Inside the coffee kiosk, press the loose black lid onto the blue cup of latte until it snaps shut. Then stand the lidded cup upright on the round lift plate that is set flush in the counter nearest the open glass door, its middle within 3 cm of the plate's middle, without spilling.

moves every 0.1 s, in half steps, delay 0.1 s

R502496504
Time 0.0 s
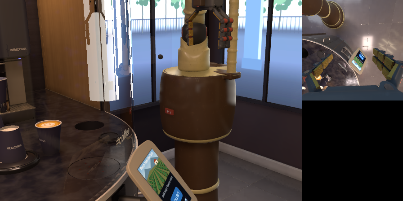C515 R545530525501600500562500422132e552431627

R495502514500504500500
R486508530499510499500
R474518552499516499500
R465524571500522497497
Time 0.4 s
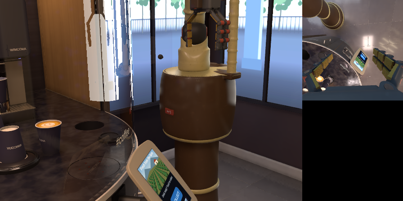C515 R543532529502600500558499419132e551430629

R459532584500526497507
R456536590500530497500
R456536590500530497500
R457536588501530496500
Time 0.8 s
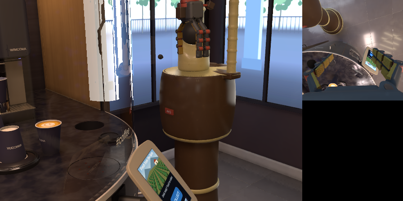C515 R533540547504600498540497408129e549426640

R456536587501530496500
R455538589500530497497
R455536591500530497500
R455534591500530497496
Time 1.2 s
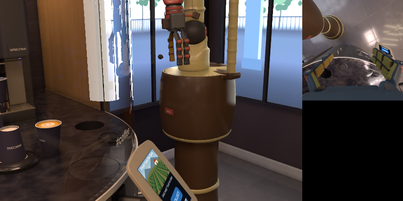C515 R523549566507600497518495402129e546423651

R455536591501530499506
R455538591501530499500
R456538590501530499500
R456536590501530499500
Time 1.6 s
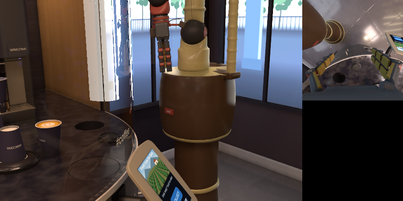C515 R513558585509599494494495400125e545422660

R450538587500532497500
R440540581500532497496
R428542564503532497500
R416542539503532497500
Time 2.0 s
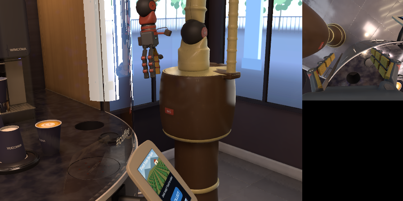C515 R501567603511599491470495405121e542423664

R406542517501532499500
R401540508501532499500
R400538501501532499500
R399536498500530500497
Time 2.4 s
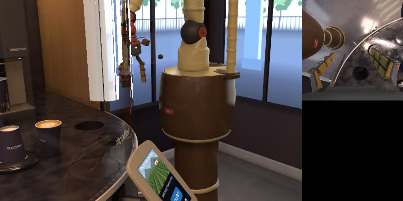C515 R481576607512599489447497415121e528428657

R405538489500528500500
R412542474500528500495
R432544449500522500505
R457544423499516501500
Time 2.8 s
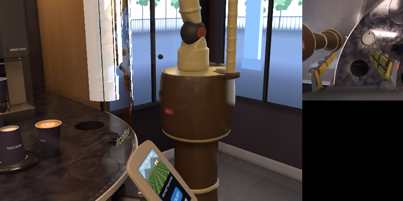C515 R461586603512598487430499429117e511436650

R479544408497510503500
R491548406497506503500
R499556421
R503564440497502500500
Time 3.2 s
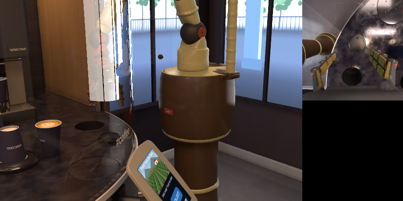C515 R456597584511598486425499434116e502447637

R504558463
R503542481
R504522496
R504508501
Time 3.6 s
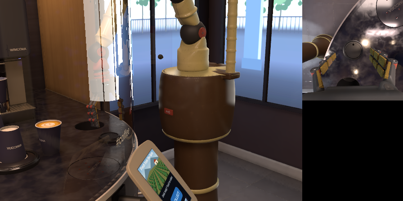C515 R457609577511598486424499435116e497456628

hold
hold
hold
hold
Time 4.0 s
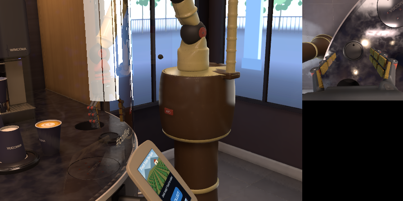C515 R457609577511598485424498434116e497457628

hold
R502492504
hold
hold
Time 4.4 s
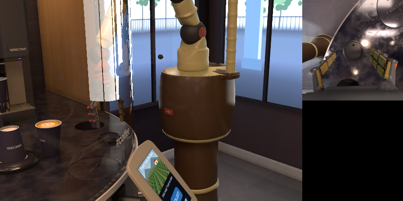C515 R457609577511598485424498434116e497457628

hold
R500498503
R500500503500500500503
R501514501500500500503
R501528501500500500497
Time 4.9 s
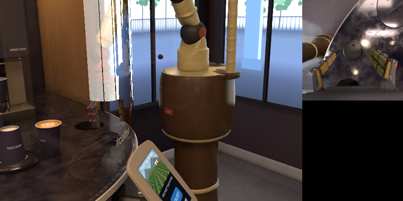C515 R457609577511598485424498434116e497457628

R501540499
R500544497499500501500
R500538500
R501524501
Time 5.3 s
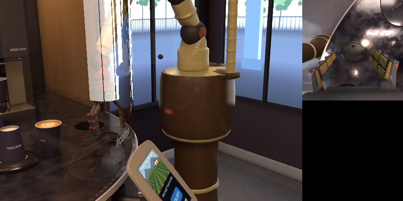C515 R457618576511598485425499434116e494463624

R501508501
hold
hold
R500496503500500500473
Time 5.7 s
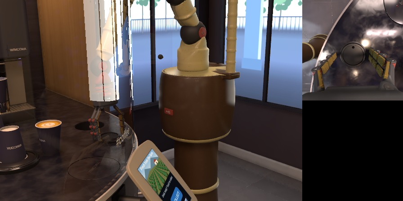C515 R457621576510598485424498434113e493465623

hold
hold
hold
hold
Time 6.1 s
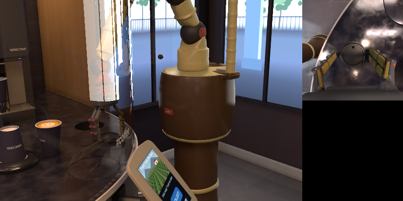C515 R457621576510598485425498434113e493465623

hold
hold
hold
R502502504
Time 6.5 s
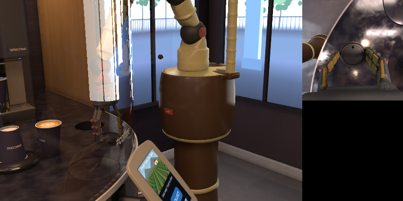C515 R457621575510598485425498434092e493465623

hold
hold
R503502506500500500491
hold
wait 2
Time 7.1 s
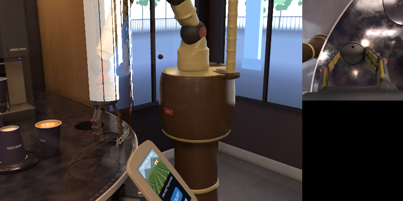C515 R457621575510598485425498434091e493465623

hold
R500496503
hold
R500498503500500500504
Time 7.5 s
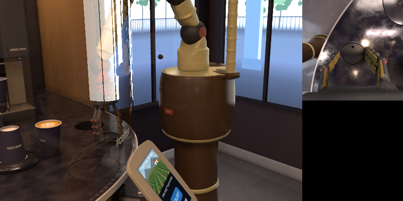C515 R457620576510598485425498434090e493465623

hold
hold
R503502503500500500516
hold
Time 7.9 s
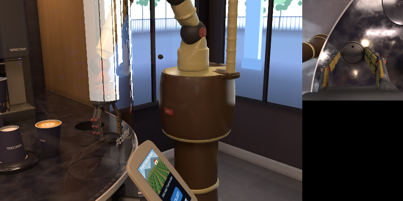C515 R457620575510598485425498434088e493465623

hold
hold
hold
hold
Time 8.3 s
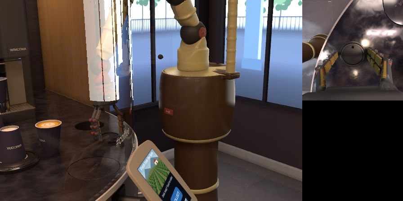C515 R457621575510598486425498434104e493465623

R500500503
R500506503
R503508503499500499482
R503504503
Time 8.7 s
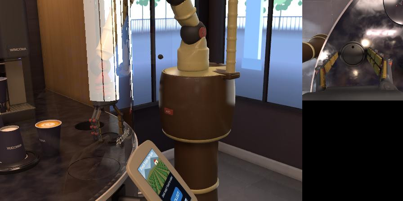C515 R457621575510598486425498434104e493466623

hold
hold
hold
hold
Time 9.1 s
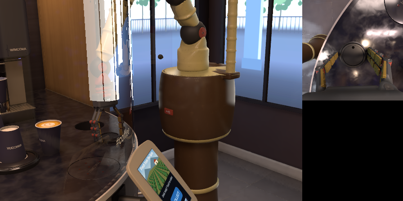C515 R457622575511598485425498434101e492466623

R502498504500500500500
hold
hold
hold
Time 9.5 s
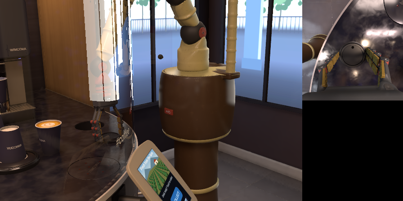C515 R457622575511598485425498434095e492466623

R500482503
R496462502500502500500
R484438496500504500500
R471424493500506500500
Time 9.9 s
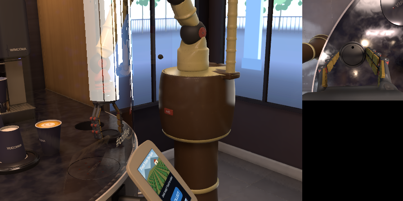C515 R457617575510598485424498435095e493464624

R461414489500506500500
R453412487500508500500
R448412485500510500500
R445418483501512499500
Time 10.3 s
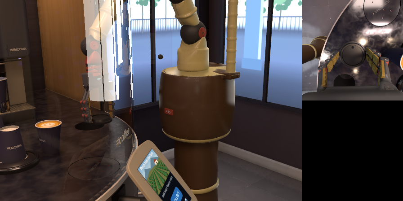C515 R448599572509598484420498440095e496455629

R431436478500518500500
R418460474500524500500
R409486472500528500500
R407502472499530501500
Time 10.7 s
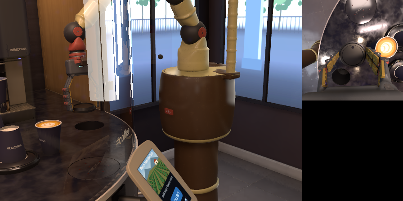C515 R432588567508598484412499452095e493455630

R417508476499528501500
R431504481497524503500
R450500487497518503500
R469498493499512501500
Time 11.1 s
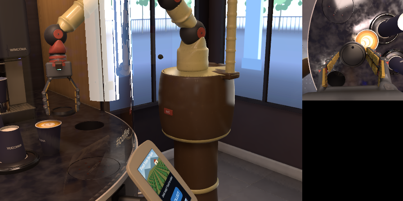C515 R415590561504598482404499470095e484465626

R486498498500506503500
hold
hold
R502496504
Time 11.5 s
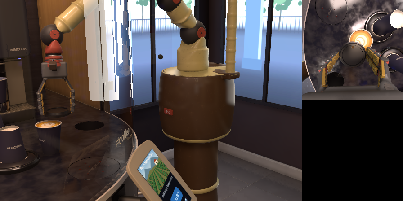C515 R411590560502598482403498474095e482467626

hold
hold
hold
R502496504
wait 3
R495498487
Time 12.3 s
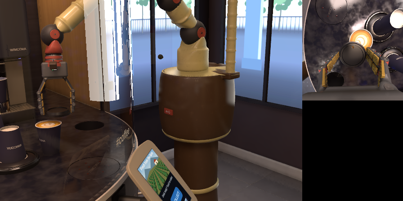C515 R411589560502598482403498474095e482467626

R489502471
R482506457
R479506451
R484506458
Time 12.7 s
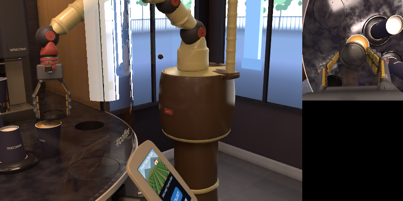C515 R408591553503598483403498474095e480472622

R489506471
R495508487
R500510500
R500510503
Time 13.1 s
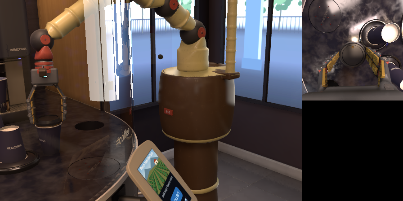C515 R406593547503598483403498474095e479479618

R500510503
R500506503
hold
hold
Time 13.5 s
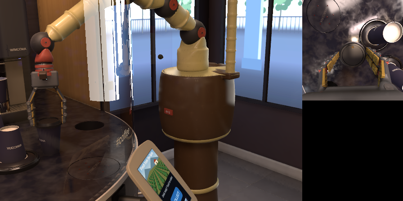C515 R406596547502598482403498474095e478480618

R502498504
R502500504
R502502504
R502504504
hold
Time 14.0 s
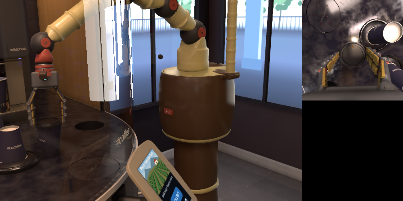C515 R406596547503598482403498474095e478481618

hold
R502500504500500500514
R502496504500500500511
hold
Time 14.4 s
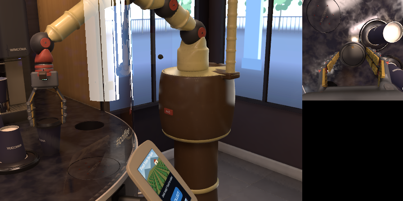C515 R406596547503598482403498474095e478481617

hold
hold
hold
hold
